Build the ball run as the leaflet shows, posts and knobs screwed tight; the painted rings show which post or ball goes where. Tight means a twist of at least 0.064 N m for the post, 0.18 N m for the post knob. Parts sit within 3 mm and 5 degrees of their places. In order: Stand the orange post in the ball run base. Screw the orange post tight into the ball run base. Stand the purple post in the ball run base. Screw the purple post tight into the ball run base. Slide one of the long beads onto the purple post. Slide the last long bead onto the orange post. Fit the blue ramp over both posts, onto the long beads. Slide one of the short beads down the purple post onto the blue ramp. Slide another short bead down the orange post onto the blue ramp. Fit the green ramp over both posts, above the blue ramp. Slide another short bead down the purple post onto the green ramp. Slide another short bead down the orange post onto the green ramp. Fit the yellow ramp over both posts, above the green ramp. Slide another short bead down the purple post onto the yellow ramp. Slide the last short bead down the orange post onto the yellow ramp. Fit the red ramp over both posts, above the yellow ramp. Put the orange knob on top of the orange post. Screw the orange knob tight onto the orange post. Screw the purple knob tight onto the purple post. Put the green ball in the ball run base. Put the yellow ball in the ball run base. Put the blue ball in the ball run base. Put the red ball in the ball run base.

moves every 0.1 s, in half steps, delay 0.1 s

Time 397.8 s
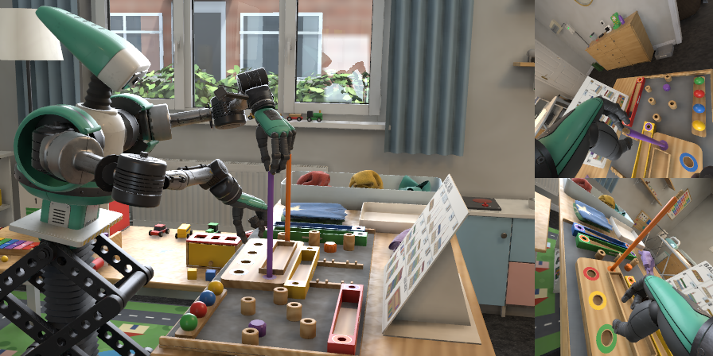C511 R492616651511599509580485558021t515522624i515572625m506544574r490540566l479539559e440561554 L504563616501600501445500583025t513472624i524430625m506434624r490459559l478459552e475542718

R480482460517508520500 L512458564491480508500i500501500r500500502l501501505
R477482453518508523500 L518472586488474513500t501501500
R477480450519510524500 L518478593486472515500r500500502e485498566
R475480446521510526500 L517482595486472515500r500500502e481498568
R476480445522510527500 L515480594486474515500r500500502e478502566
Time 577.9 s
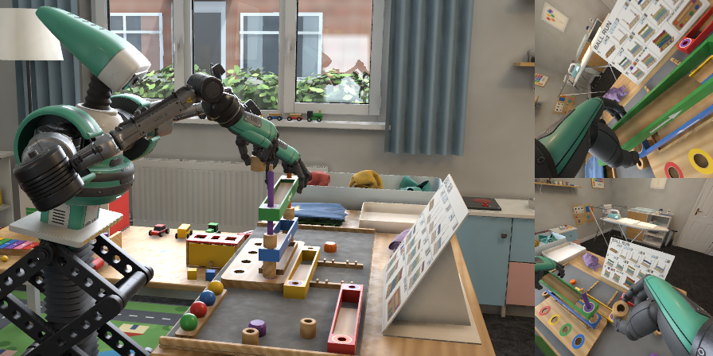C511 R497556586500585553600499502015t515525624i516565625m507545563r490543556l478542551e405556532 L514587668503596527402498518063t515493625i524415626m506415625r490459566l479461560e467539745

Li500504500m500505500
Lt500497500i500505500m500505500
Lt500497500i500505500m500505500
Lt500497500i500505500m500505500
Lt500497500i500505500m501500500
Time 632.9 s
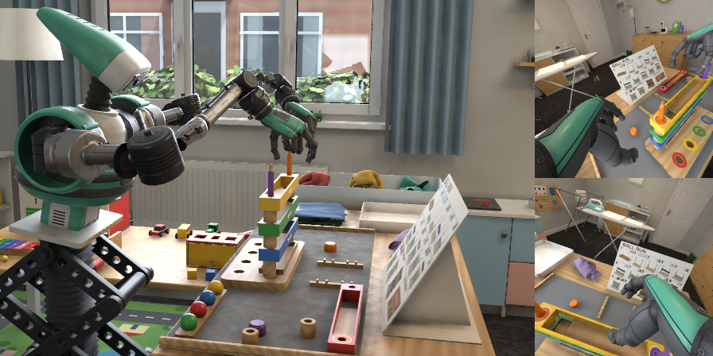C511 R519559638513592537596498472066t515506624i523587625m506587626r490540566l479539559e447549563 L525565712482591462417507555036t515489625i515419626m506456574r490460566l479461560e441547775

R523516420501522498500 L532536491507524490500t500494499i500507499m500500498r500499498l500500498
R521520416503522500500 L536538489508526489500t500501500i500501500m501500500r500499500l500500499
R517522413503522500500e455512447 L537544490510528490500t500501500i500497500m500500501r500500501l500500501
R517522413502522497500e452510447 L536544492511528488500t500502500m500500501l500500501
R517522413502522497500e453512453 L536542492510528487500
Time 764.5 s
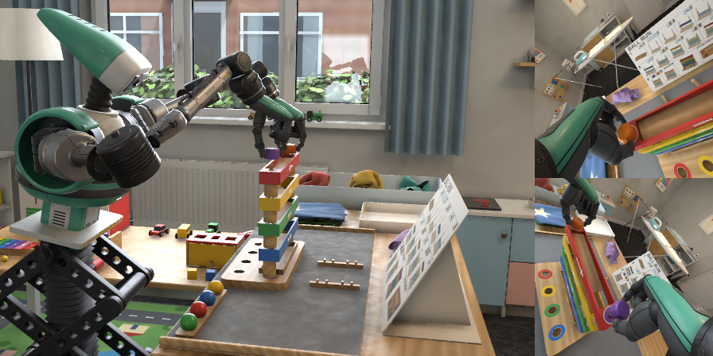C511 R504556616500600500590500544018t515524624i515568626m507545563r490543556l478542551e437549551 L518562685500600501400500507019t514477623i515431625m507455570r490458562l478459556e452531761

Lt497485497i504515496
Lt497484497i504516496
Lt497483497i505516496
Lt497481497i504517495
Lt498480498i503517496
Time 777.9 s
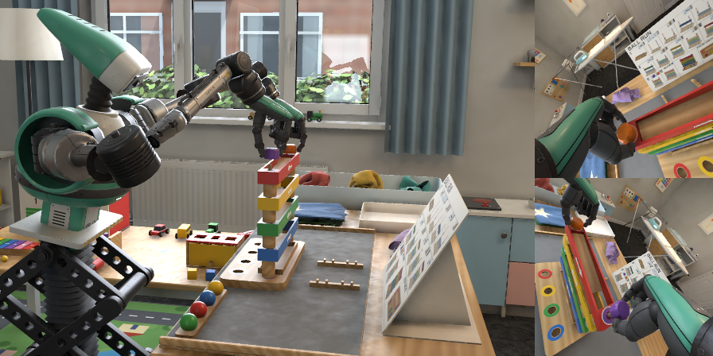C511 R504556616500600500590500544018t516523624i515568626m507545563r490543556l478542551e437549551 L518563685500600501400500507019t514478624i515431625m507455570r490458562l478459556e452532762

Lt498485497i502515497
Li503515496
Lt497485497i504515496
Lt496484497i505515496
Lt495482497i505516496
Lt495481497i504516496
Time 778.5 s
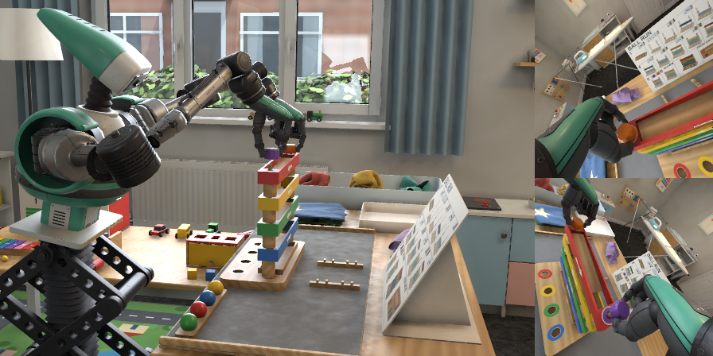C511 R504556616500600500590500544018t516523624i515568626m507545563r490543556l478542551e437549551 L518563685500600501400500507017t512476624i519433625m507455570r490458562l478459556e452532762

Lt496481497i503517496
Lt497480497i501518496
Lt499480497i499515496
Lt491496499i504500500
Lt489499498i505496500
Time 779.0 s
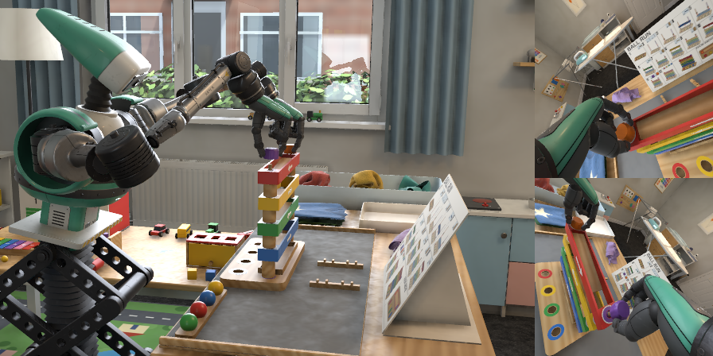C511 R504555616500600500590500544018t516523624i515568626m507545563r490543556l478542551e437549551 L517562684500600501400500507010t505472626i530440625m507455570r490458562l478459556e452531761

Lt490501498i504494500
Lt499503499i500493500
Lt508508500i492492500
Lt516509500i485491500
Lt517507500i484494500
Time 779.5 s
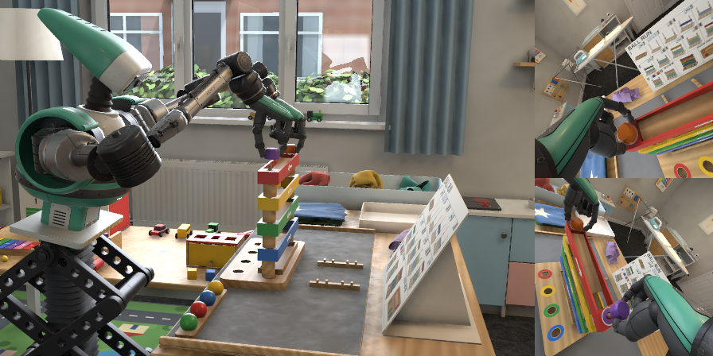C511 R504556616500600500590500544018t516523624i515568626m507545563r490543556l478542551e437549551 L518563685500600501400500507018t500476624i529431625m507455570r490458562l478459556e452532762

Lt511500500i489501500
Lt506491499i496509499
Rt500508499i501491498 Lt502484497i500516497
Lt498484497i502516497
hold
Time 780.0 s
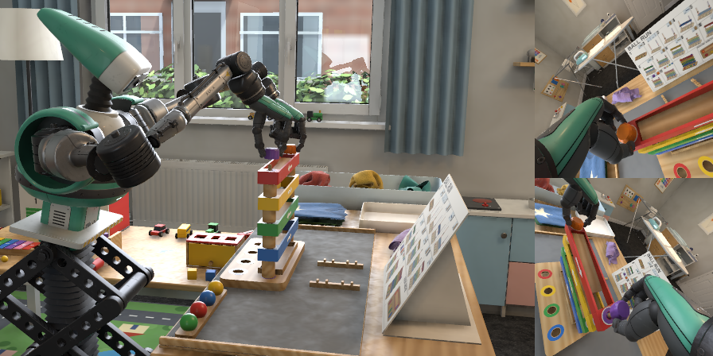C511 R504556616500600500590500544018t516523624i515568626m507545563r490543556l478542551e437549551 L518563685500600501400500507019t514477624i515432625m507455570r490458562l478459556e452532762

Lt497485497i503515496
Lt497484497i504515496
L503504502t496483496i506516495
Lt495482497
Lt495481497i503517496
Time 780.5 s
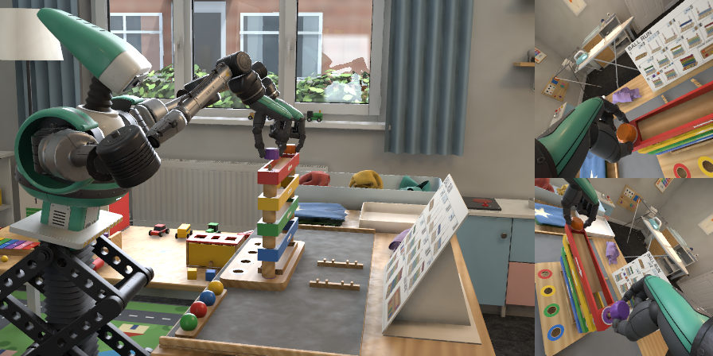C511 R504556616500600500590500544018t515523624i515568626m507545563r490543556l478542551e437549551 L518563685500600501400500506016t509476624i523434625m507455570r490458562l478459556e452532762

Lt496480497i502517496
Lt498479497i500517496
Lt491495499i505502500
Lt490497499i505498500
Lt490499498i504496500
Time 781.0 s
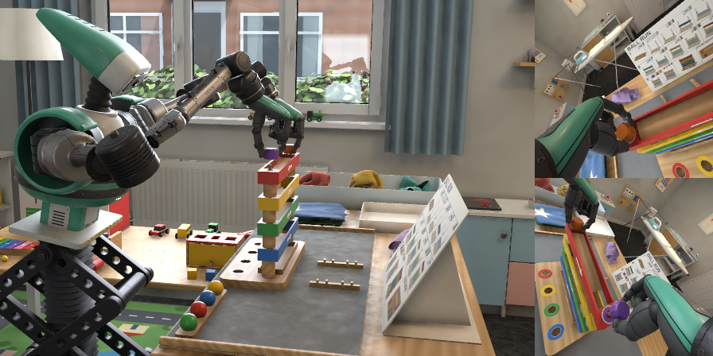C511 R504555616500600500590500544018t515523624i515568626m507545563r490543556l478542551e437549551 L517563684500600501400500507011t500473625i531440625m507455570r490458562l478459556e452531761

Lt497501499i502495500
Lt505507500i495492500
Lt514509500i488491500
Lt518508500i484493500
Lt514503500i487498500
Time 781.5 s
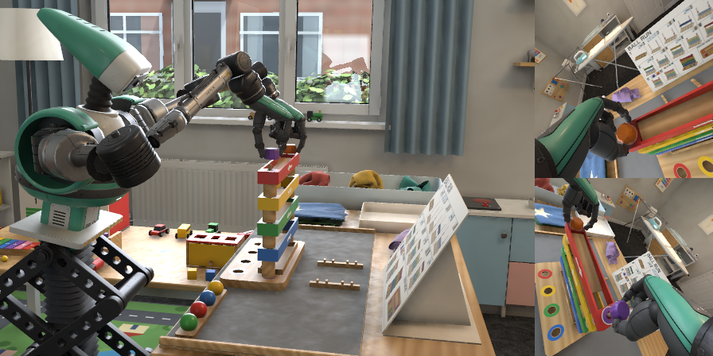C511 R504556616500600500590500544018t515523624i515568626m507545563r490543556l478542551e437549551 L518563685500600501400500507021t504478624i525429625m507455570r490458562l478459556e452532762

Lt507495499i493506499
Lt503487498i498514498
Lt502483497i501516497
Lt498485497i502515497
Li504515496
Lt497485497
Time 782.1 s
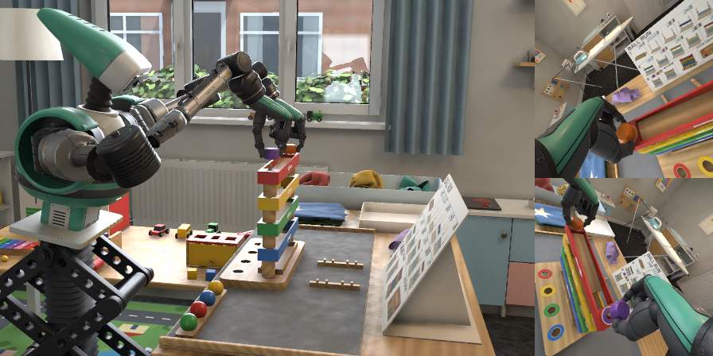C511 R504556616500600500590500544018t515523624i515568626m507545563r490543556l478542551e437549551 L518563685500600501400500507018t513477624i515432625m507455570r490458562l478459556e452532762

Lt496483497i505515496
Lt495482497i505516496
Lt495481497i504517496
Lt496480497i502517496
Lt497480497i500517496
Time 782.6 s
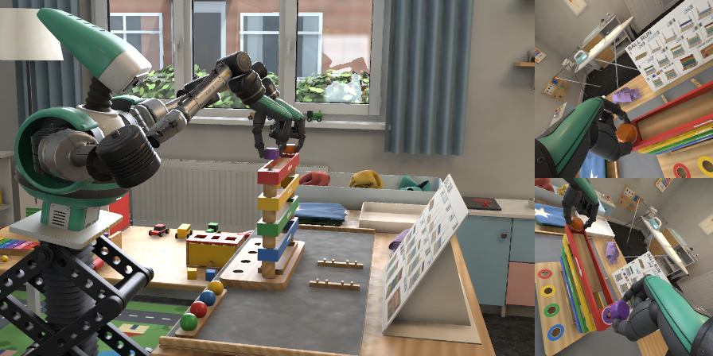C511 R504556616500600500590500544018t515523624i515568626m507545563r490543556l478542551e437549551 L517563684500600500400500507015t508475625i525435626m507455570r490458562l478459556e452532761

Lt499480497i499515496
Lt490496499i505500500
Lt488499498i505496500
Lt491501498i504494500
Lt501504499i499493500
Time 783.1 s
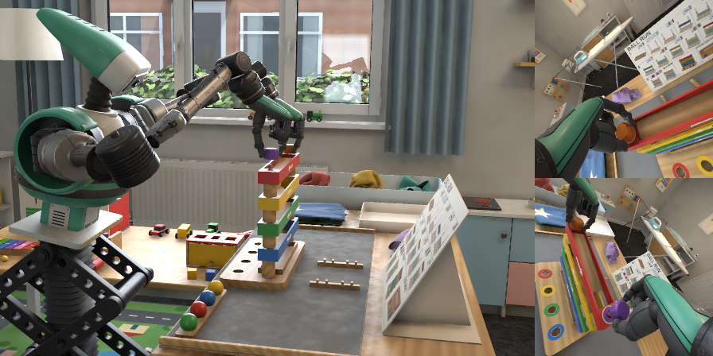C511 R504556616500600500590500544018t515523624i515568626m507545563r490543556l478542551e437549551 L518563685500600501400500507010t495472624i534438625m507455570r490458562l478459556e452532762

Lt510509500i490491500
Lt517509500i484491500
L502504501t516506500i484494500
Lt510498499i491502499
Lt505490498i497511498
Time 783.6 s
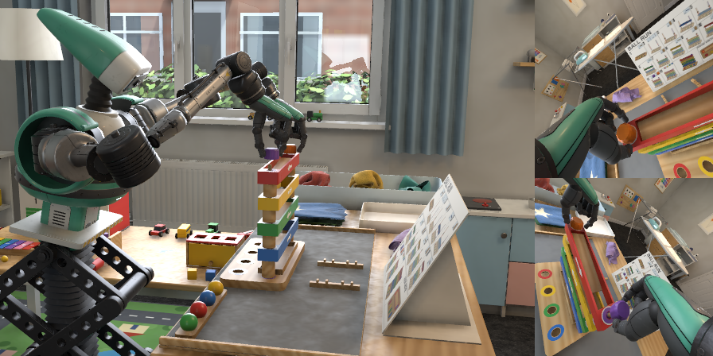C511 R504555616500600500590500544018t515523624i515568626m507545563r490543556l478542551e437549551 L518563685500600501400500507024t511480624i519427625m507455570r490458562l478459556e452532762

Lt502484497i501517497
Lt498485497i502515497
Lt498485497
Lt497485497i503515496
Lt497484497i505515496
Lt496483497i506516496
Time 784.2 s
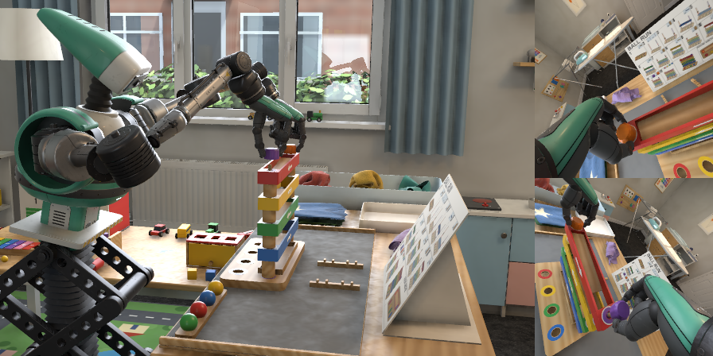C511 R504556616500600500590500544018t515523624i515568626m507545563r490543556l478542551e437549551 L518563685500600501400500507017t512476624i517432625m507455570r490458562l478459556e452532762

Lt495482497i505516496
Lt495481497i502517496
Lt496480497i500517496
Lt498480497i499515496
Lt491495499i505501500
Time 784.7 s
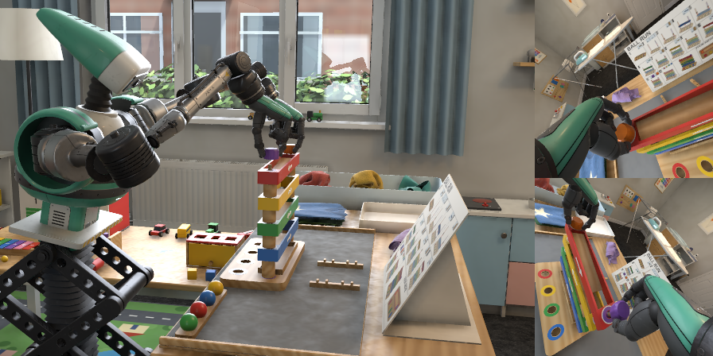C511 R504555616500600500590500544018t515523624i515568626m507545563r490543556l478542551e437549551 L517563684500600501400500507011t506473625i528439625m507455570r490458562l478459556e452531761

Lt489498498i506498500
Lt490499498i505496500
Lt498502499i501495500
Lt507507500i494492500
Lt515509500i486491500
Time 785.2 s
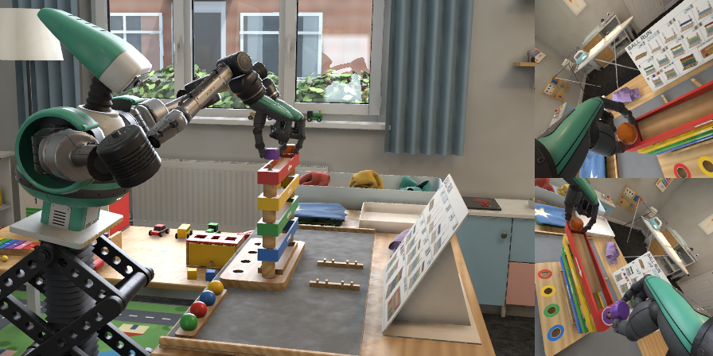C511 R505556616500600500590500544018t515523624i515568626m507545563r490543556l478542551e437549551 L518563685500600500400500507011t494472624i534436625m507455570r490458562l478459556e452532762

Lt517508500i483493500
Lt513502500i488499500
Lt507493499i495507499
Lt503485498i500515498
Lt501484497i501516497
